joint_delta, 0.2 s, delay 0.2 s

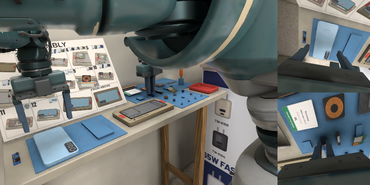R joints 82 28 -93 93 -98 83 -115, 470 -93 26, 0 0 -100, 1 -100 0, 14. L joints 86 79 -92 122 -94 86 43, 362 341 74, 0 0 -100, 1 -100 0, 92. Torso joints 381. Base. Camera -116 395 271, 77 -56 -31, -60 -80 -6

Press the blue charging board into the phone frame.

R510506508531508510523495
